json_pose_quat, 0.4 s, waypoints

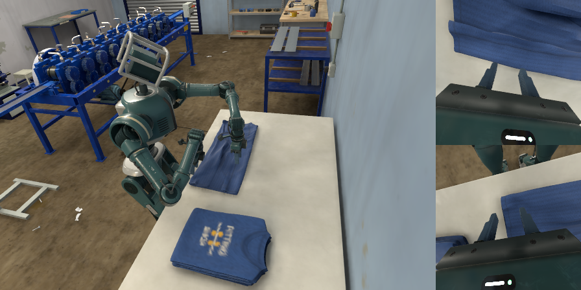R 265 -83 902, -18 -1 -98, 0 100 -1, 47. L 467 34 907, 0 -1 -100, 0 100 -1, 46. Base. Camera 736 -1082 1817, -26 77 -58, 96 27 -7
{"right": {"position": [0.265, -0.083, 0.902], "rotation": [0.088, 0.001, -0.996, 0.004], "gripper": 0.047}, "left": {"position": [0.467, 0.034, 0.907], "rotation": [0.002, 0.000, 1.000, -0.006], "gripper": 0.046}, "base": [0.000, 0.000, 0.000]}

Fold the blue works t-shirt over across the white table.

{"right": {"position": [0.265, -0.068, 0.902], "rotation": [0.088, 0.001, -0.996, 0.003]}, "base": [0.000, -0.015, 0.000]}
